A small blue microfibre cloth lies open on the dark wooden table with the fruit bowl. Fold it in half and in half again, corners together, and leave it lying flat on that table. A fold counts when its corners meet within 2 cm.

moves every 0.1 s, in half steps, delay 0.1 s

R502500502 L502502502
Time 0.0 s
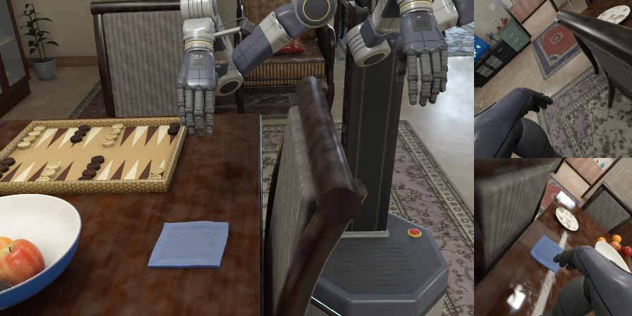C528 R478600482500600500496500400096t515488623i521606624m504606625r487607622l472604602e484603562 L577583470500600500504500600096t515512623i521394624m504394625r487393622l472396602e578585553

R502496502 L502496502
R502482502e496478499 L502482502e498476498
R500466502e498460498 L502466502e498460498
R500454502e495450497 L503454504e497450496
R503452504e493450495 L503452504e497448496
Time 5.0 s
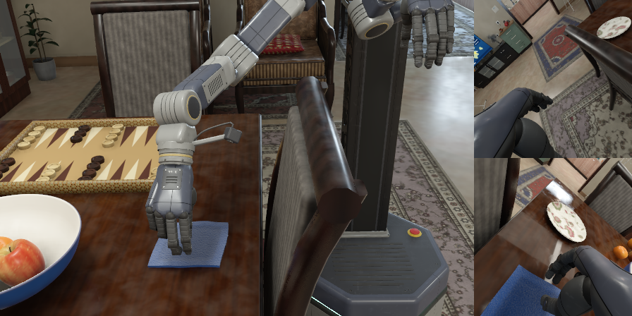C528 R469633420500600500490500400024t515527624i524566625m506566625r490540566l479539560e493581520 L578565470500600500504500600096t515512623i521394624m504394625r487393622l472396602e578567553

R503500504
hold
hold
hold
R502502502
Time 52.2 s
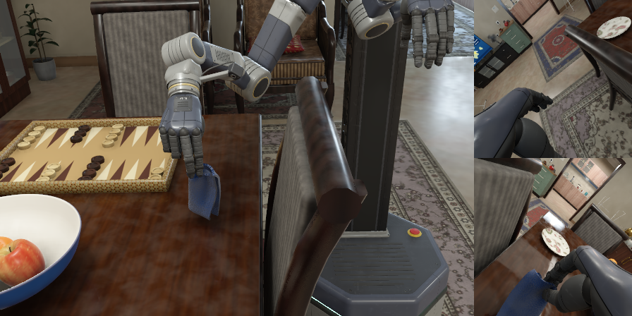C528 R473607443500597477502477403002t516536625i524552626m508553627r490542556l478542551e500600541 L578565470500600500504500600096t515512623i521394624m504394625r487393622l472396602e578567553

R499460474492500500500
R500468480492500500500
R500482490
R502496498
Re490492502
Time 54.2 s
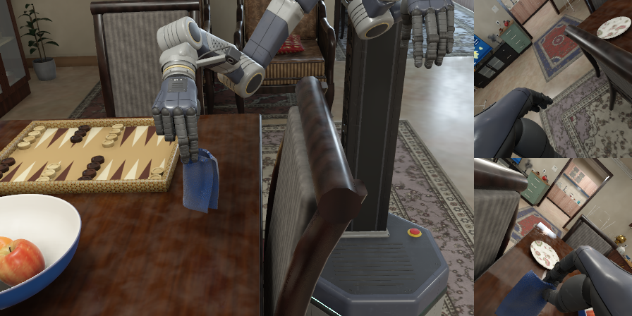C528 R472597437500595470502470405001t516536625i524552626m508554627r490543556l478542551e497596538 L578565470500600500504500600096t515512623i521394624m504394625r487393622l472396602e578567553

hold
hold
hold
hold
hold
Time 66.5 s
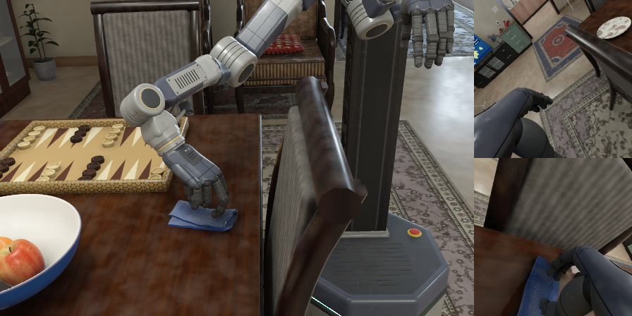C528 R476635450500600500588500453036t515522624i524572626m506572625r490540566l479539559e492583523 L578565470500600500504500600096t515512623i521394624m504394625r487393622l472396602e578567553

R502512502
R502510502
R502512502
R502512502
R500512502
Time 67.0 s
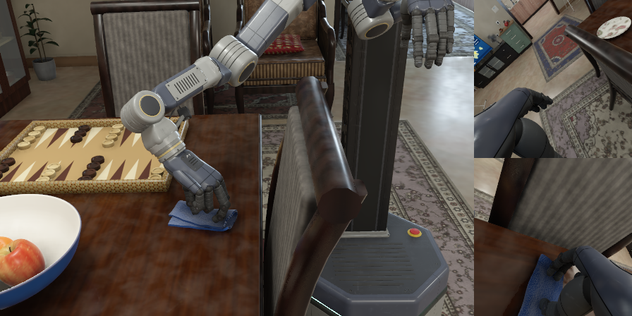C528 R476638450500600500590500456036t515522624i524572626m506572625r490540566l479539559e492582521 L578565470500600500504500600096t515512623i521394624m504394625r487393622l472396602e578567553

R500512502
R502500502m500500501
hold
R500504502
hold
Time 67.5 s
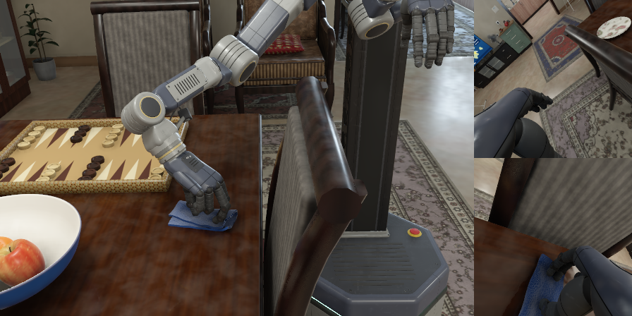C528 R476638450500600500590500456036t515521624i524572625m506572625r490540566l479539559e492582521 L578566470500600500504500600096t515512623i521394624m504394625r487393622l472396602e578567553

Rt500500501
hold
Rt500502500i500498500m500498500
R500504502t500506500i500495500m500495500
R500508502i500495500m500495500
R500508502502500500500t500506500i500495500m500495500
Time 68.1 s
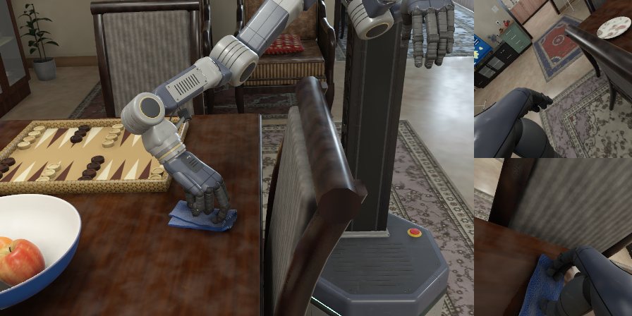C528 R476638450500600500590500456033t515523625i524570625m506570625r490540566l479539559e492582521 L578565470500600500504500600096t515512623i521394624m504394625r487393622l472396602e578567553

Rt500506500i500494500m500495500
Rt500506500m500495500
Rt500506500i500494500m500495500
Rt500507499i500494500m500495500
Rt500507499i500494500m500495500
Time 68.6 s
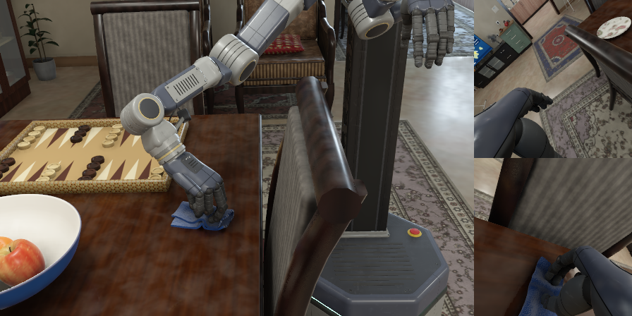C528 R476639450500600500590500456018t515529625i524563626m506563625r490540566l479539559e492581520 L578565470500600500504500600096t515512623i521394624m504394625r487393622l472396602e578567553

Rt500507499i500494499m500495500
Ri500493499m500495500
Rt500506500i500493500m500495500
Rt501502500i499494500m500494500
R501508504t501502499i499492499m499494499
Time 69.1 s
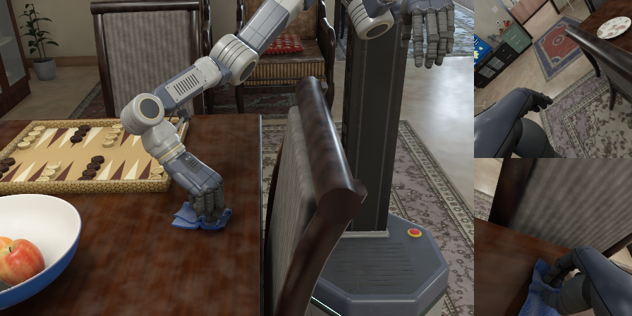C528 R476638450500600500590500456008t514533626i525555627m507557626r490540566l479539559e492581520 L578565470500600500504500600096t515512623i521394624m504394625r487393622l472396602e578567553

R501508504i499497499m499493499
R501496504t501508498i499495498m499497498
R503478504t502517496i498492497m499494497r500500498l500500499
R504460501t503525492i497488495m499491494r500500497l500500497
R506448499t504526491i496487495m499489494
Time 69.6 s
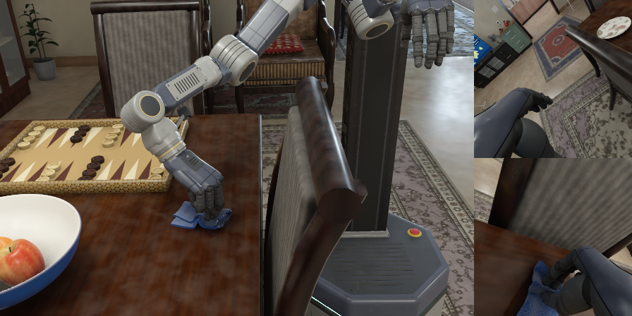C528 R476636450500600501590500456005t513534625i525553626m506554626r490540566l479539559e492582521 L577566470500600500504500600096t515512623i521394624m504394625r487393622l472396602e578567553

R504444497497506495500r500500497l501500497
R499444496494512489500r500500497
R494454493488522480500t504525490l501501498
R491466487482532473500r500500497l500500498
R492480479478540472500m500488494l500500498
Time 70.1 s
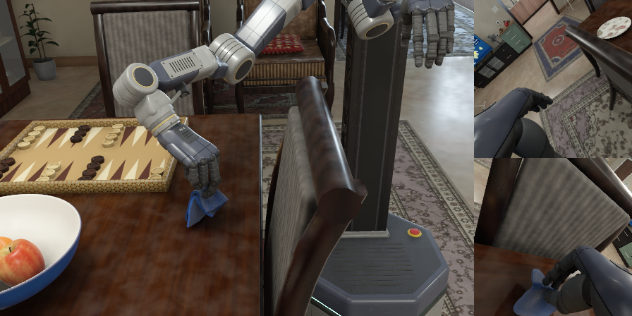C528 R476621448511599493583487445003t512536625i524553626m505554626r490540561l479540555e491583525 L578565470500600500504500600096t515512623i521394624m504394625r487393622l472396602e578567553

R491490473476546474500t505524491r500501497l500500498
R492496471477548478500l500501498
R491498467478550482500
R491500465477550486500i496487495r499501498l500501499e539548531
R491500463475552489500l500501499e545548530
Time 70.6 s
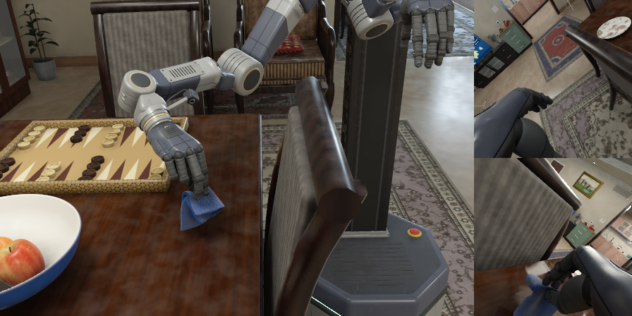C528 R474619439522592467550460423002t510537624i524553626m505555627r491541558l479540552e497593531 L578565470500600500504500600096t515512623i521394624m504394625r487393622l472396602e578567553

R492502461476552493500
R494502458478552494500i498487494r500502499l500501499
R497502464481544498500
R499502474486534501500
R499500486492520500500i496489496
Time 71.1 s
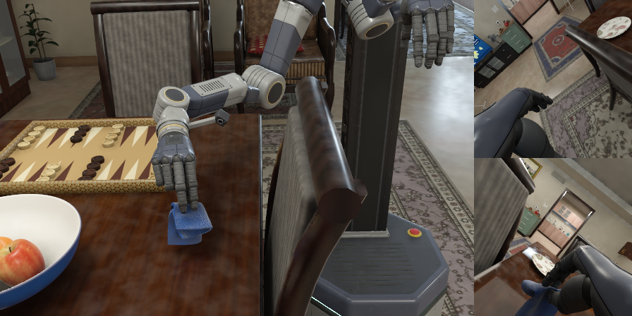C528 R470618427505580440506440420000t509537624i525550625m505556627r490543556l478542551e513606537 L578565470500600500504500600096t515512623i521394624m504394625r487393622l472396602e578567553

hold
hold
R502502502498500502500t508524491
Rm500486492
hold
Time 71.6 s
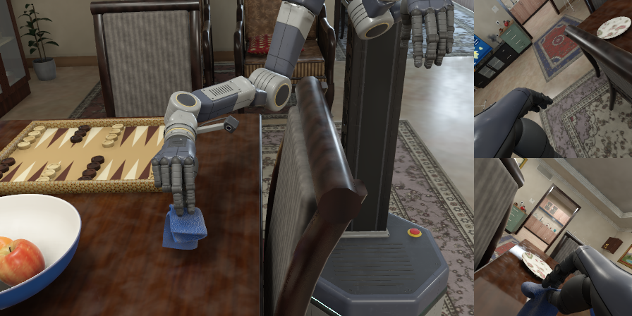C528 R470618425501579438501438421000t509537624i524549625m505555627r490543556l478542551e514606537 L577565470500600500504500600096t515512623i521394624m504394625r487393622l472396602e578567553

hold
hold
R502514508496500499500t508524491i496489495
R501528516492500500500m499486493
R500532522
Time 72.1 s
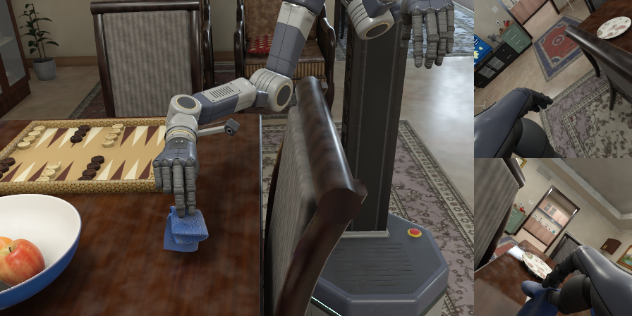C528 R470620426501577436501436423000t509537624i524550625m506556627r490543556l478542551e514607537 L578565470500600500504500600096t515512623i521394624m504394625r487393622l472396602e578567553

R501530524496500501500
R501532526
R502530528
R500528531
R500526533
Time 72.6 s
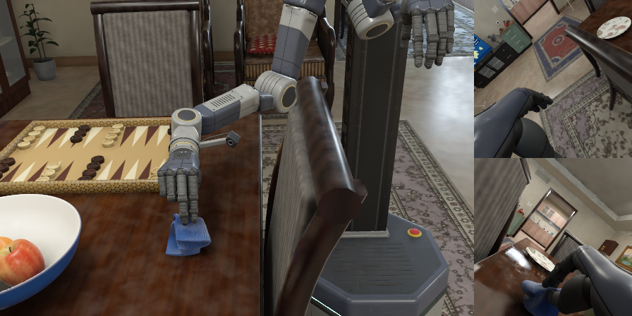C528 R470629433501576434501434424000t509537624i524550626m507556627r490543556l478542551e519610541 L578565470500600500504500600096t515512623i521394624m504394625r487393622l472396602e578567553

R500526533
R502524532
R500522531
R500518529
R502512518
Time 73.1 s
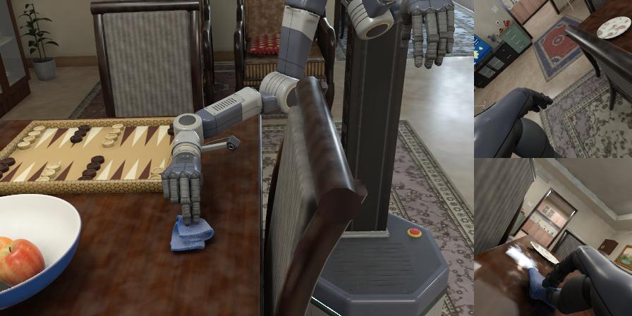C528 R470635442501575434501434425000t509537624i524550626m507556627r490543556l478542551e523612545 L578565470500600500504500600096t515512623i521394624m504394625r487393622l472396602e578567553

hold
hold
hold
R503484495
R507466486
R514454477
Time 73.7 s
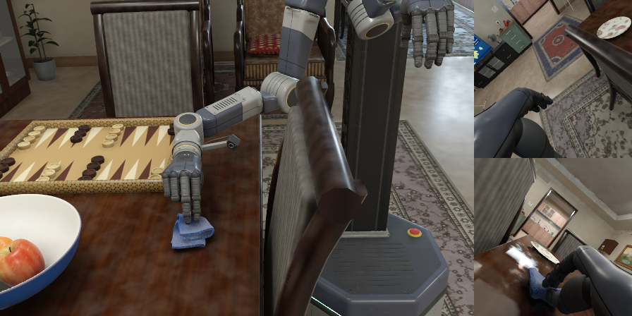C528 R470634442501576435501435424000t509537624i524550626m507556627r490543556l478542551e523612546 L578565470500600500504500600096t515512623i521394624m504394625r487393622l472396602e578567553

R520450469
R528452466500500500500
R536458466502500500500
R544466467504500499500
R546472466504500501500e495498495
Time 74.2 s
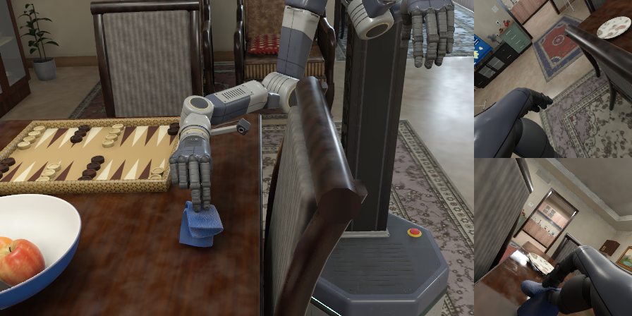C528 R477621433501577436501436423000t509537624i524550626m507556627r490543556l478542551e522611544 L578565470500600500504500600096t515512623i521394624m504394625r487393622l472396602e578567553

R543482471504500501500
R534490479
R522494489
R508498498500500500500
hold
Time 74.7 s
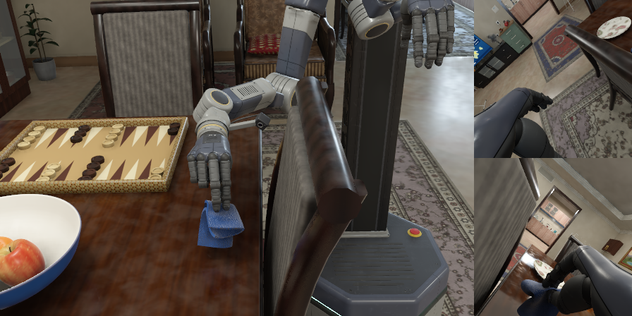C528 R486618427501578438501438422000t509537624i524550625m507556627r490543556l478542551e523611542 L578565470500600500504500600096t515512623i521394624m504394625r487393622l472396602e578567553

hold
hold
hold
hold
R496516509496500501500
